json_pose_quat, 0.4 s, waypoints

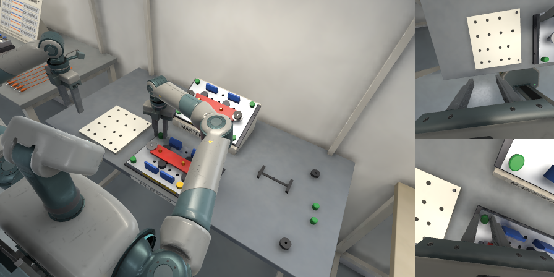R 588 204 45, 0 0 -100, 26 -97 0, 33. L 399 493 185, 0 0 -100, 0 -100 0, 66. Base. Camera -45 -347 867, 64 31 -71, 52 -85 9
{"right": {"position": [0.588, 0.204, 0.045], "rotation": [0.000, -0.991, -0.131, 0.000], "gripper": 0.033}, "left": {"position": [0.399, 0.493, 0.185], "rotation": [0.000, -1.000, -0.002, 0.000], "gripper": 0.066}, "base": [0.000, 0.000, 0.000]}

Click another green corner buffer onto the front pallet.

{"right": {"position": [0.590, 0.187, 0.085], "rotation": [0.001, -0.992, -0.127, 0.002]}, "left": {"rotation": [0.001, -1.000, 0.000, -0.001]}}
